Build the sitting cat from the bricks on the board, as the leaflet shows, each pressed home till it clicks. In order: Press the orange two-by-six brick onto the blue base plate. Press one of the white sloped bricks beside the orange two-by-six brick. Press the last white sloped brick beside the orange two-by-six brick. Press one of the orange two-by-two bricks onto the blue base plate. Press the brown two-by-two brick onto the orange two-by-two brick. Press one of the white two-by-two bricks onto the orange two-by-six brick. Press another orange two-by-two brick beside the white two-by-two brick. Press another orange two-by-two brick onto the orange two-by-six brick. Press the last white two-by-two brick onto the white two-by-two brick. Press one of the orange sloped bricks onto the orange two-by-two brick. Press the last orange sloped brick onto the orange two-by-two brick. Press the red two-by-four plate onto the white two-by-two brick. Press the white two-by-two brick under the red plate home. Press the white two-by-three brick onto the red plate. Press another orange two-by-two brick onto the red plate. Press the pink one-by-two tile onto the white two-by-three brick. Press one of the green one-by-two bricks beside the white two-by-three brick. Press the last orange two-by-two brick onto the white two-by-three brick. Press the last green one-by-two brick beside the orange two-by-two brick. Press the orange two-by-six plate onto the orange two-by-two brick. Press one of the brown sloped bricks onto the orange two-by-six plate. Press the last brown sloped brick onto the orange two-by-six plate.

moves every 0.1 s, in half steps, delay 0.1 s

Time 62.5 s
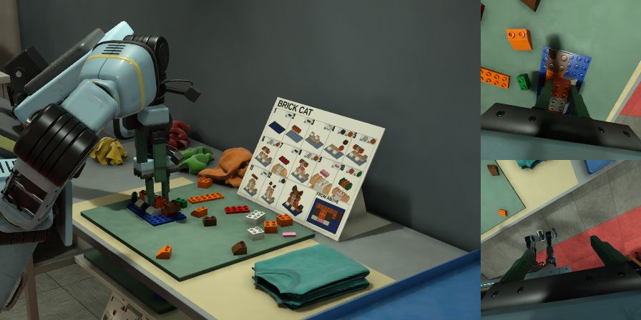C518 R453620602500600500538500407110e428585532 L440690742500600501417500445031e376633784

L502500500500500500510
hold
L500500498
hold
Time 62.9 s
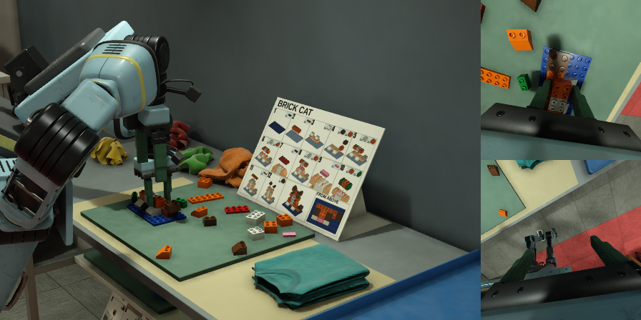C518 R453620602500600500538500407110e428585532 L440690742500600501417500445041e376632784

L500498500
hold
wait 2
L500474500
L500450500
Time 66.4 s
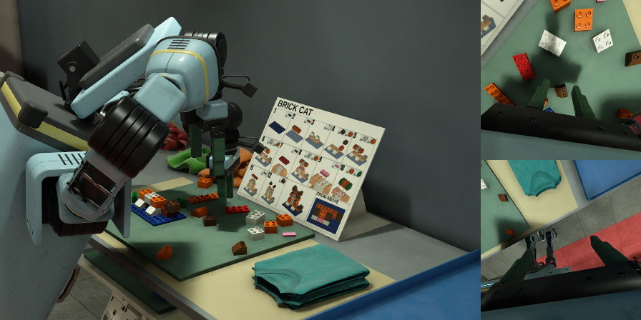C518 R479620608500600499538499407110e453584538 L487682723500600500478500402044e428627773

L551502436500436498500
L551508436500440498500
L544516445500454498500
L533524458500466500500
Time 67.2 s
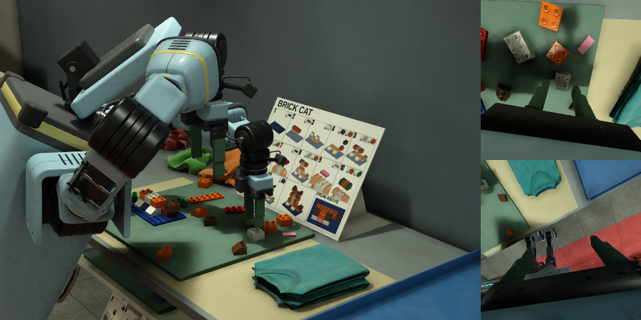C518 R479620608500600499538500407110e453584538 L503689702500600500544501410044e445630753

hold
hold
L500514502
L502530502
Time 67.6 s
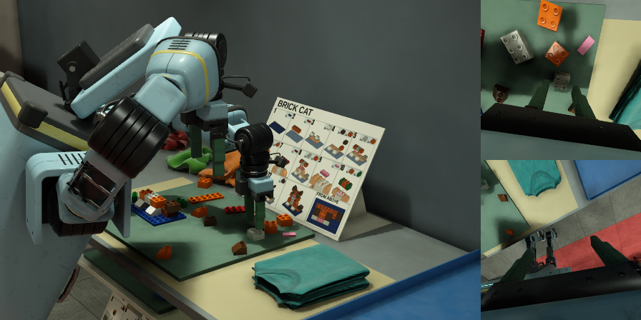C518 R479620608500600500538500407110e453584538 L503690702500600500544500410044e445631753

L502534502
L500526500
L500516500
hold
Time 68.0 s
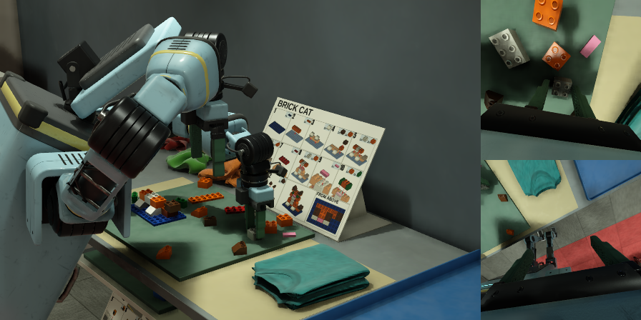C518 R479620608500600500538500407110e453584538 L503696702500600500544500410044e445634753

L500502500
L500502500500500500460
L500500500500500500460
L500500500500500500460
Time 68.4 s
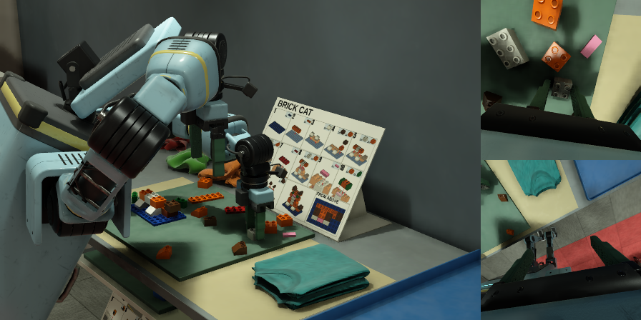C518 R479620608500600500538500407110e453584538 L503696702500600500544500410031e445634752

hold
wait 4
L494476504498506500500
L485452511498516500500
L462440525500526500500
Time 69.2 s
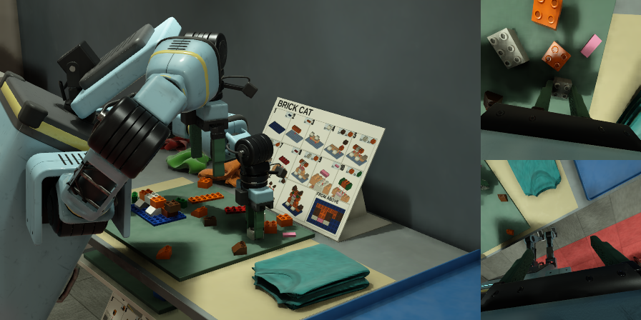C518 R479620608500600500538500407110e453584538 L502693703500600500541500409031e444632755

L439444540500536502500e458464559
L424456551500544502500e445470570
L420474556500548502500
L419484558500552502500
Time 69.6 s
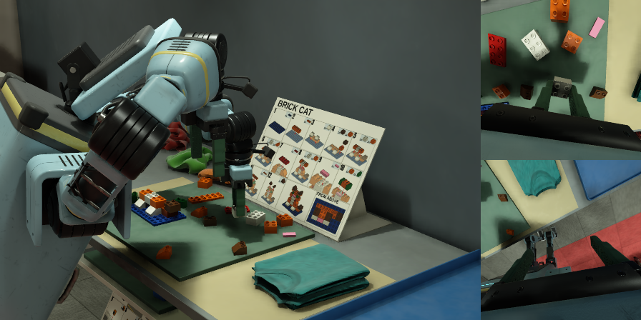C518 R479620608500600500538500407110e453585538 L491683710500600500517500402031e436627765

L419492558500554502500
L420496554500556500500
L422498552500556500500
L422500554500556502500
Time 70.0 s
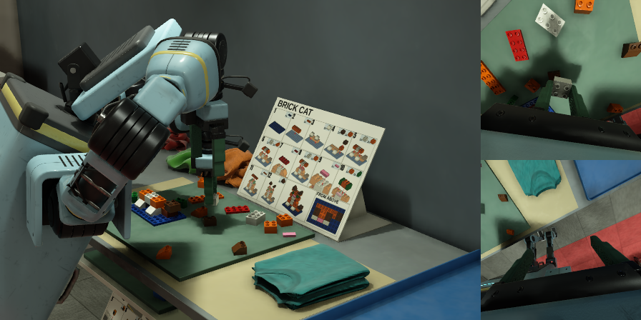C518 R479620608500600500538500407110e453585538 L471681724500600500472500404031e416627782

L422500556500554502500e414502546
L420498556500552500500e407498541
L418498556502550500500
L415500558502546502500
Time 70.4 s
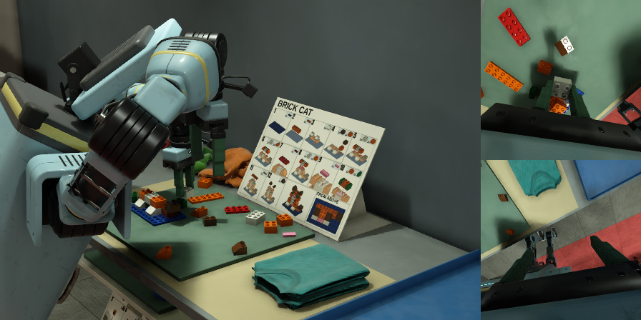C518 R479620608500600500538500407110e453585538 L456680735500600500440500420031e401627790

L418500556500540502500
L430502547500530502500
L447506532500520500500
L473510516
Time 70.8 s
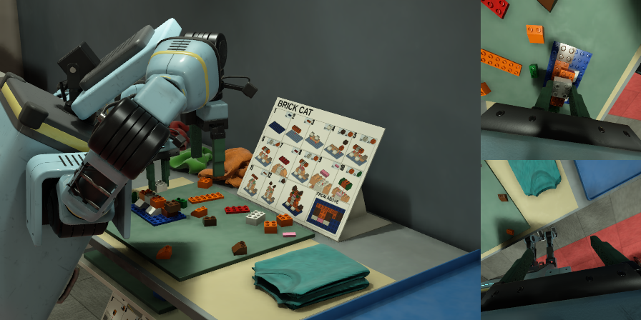C518 R479620608500600500538500407110e453585538 L439680746500600500419500441031e379630795

L492512505
L500508500500500502500
hold
L502500500
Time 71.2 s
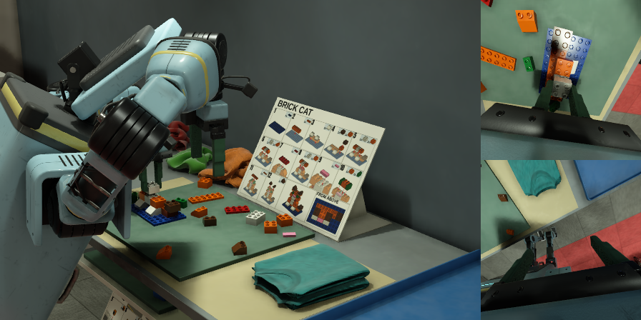C518 R479620608500600500538500407110e453585538 L435682748500600500417500445031e374632795

hold
hold
L500506502
L502510504
L502512502
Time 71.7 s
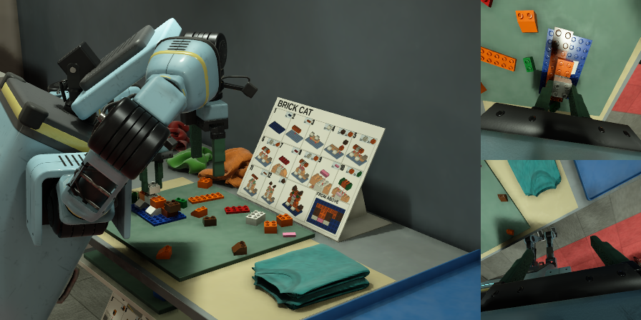C518 R479620608500600500538500407110e453585538 L436683749500600500417500444031e374632795

L500510500
L500514500
L500520500
hold
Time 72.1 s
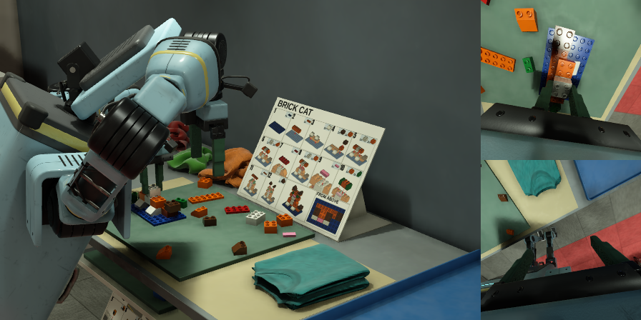C518 R479620608500600500538500407110e453584538 L436684749500600500417500444031e374632795

hold
L500512502
L498506502
hold
